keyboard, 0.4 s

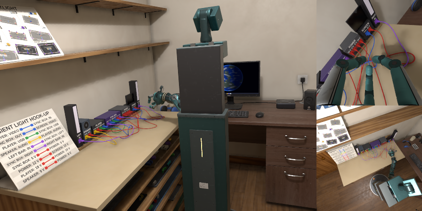R -96 468 1908, -59 48 65, 59 81 -6, 19, tips 0 -17 153, 15 9 153, -15 9 153. Base. Camera 1426, -2 25 97, 100 9 0

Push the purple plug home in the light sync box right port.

> a80 f7 s18 k8 q6
